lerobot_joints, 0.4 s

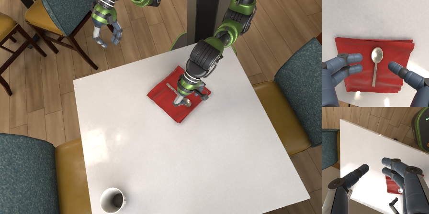R joints -13 9 136 -23 -95 -158, 519 -171 202, 26 0 -97, -91 34 -24, 26, tips 0 -22 146, 12 21 147, -12 21 147. L joints -2 7 114 11 -84 164, 539 181 56, -2 1 -100, 94 -35 -2, 46, tips 0 32 129, 12 -31 131, -12 -31 131. Torso joints 522. Camera 886 342 879, -29 -27 -92, -48 87 -10
{"right_j1.pos": -13.3, "right_j2.pos": 9.4, "right_j3.pos": 136.3, "right_j4.pos": -23.4, "right_j5.pos": -94.6, "right_j6.pos": -157.7, "right_grip.pos": 21, "right_thumb_x.pos": 0.0, "right_thumb_y.pos": -22.0, "right_thumb_z.pos": 145.6, "right_index_x.pos": 11.5, "right_index_y.pos": 21.2, "right_index_z.pos": 147.0, "right_middle_x.pos": -11.5, "right_middle_y.pos": 20.8, "right_middle_z.pos": 146.7, "left_j1.pos": -2.4, "left_j2.pos": 6.9, "left_j3.pos": 114.3, "left_j4.pos": 11.3, "left_j5.pos": -83.9, "left_j6.pos": 164.4, "left_grip.pos": 37, "left_thumb_x.pos": 0.0, "left_thumb_y.pos": 32.1, "left_thumb_z.pos": 129.3, "left_index_x.pos": 11.5, "left_index_y.pos": -31.4, "left_index_z.pos": 130.6, "left_middle_x.pos": -11.5, "left_middle_y.pos": -31.3, "left_middle_z.pos": 131.0, "t1.pos": 522.1}

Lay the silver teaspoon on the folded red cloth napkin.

{"right_j1.pos": -13.3, "right_j2.pos": 9.4, "right_j3.pos": 136.3, "right_j4.pos": -23.4, "right_j5.pos": -94.6, "right_j6.pos": -157.7, "right_grip.pos": 21, "right_thumb_x.pos": 0.0, "right_thumb_y.pos": -22.3, "right_thumb_z.pos": 145.7, "right_index_x.pos": 11.5, "right_index_y.pos": 21.8, "right_index_z.pos": 147.2, "right_middle_x.pos": -11.5, "right_middle_y.pos": 20.9, "right_middle_z.pos": 146.7, "left_j1.pos": 6.7, "left_j2.pos": 12.3, "left_j3.pos": 122.3, "left_j4.pos": 15.3, "left_j5.pos": -97.7, "left_j6.pos": 162.3, "left_grip.pos": 37, "left_thumb_x.pos": 0.0, "left_thumb_y.pos": 32.3, "left_thumb_z.pos": 129.4, "left_index_x.pos": 11.5, "left_index_y.pos": -31.7, "left_index_z.pos": 131.4, "left_middle_x.pos": -11.5, "left_middle_y.pos": -30.8, "left_middle_z.pos": 130.9, "t1.pos": 522.1}
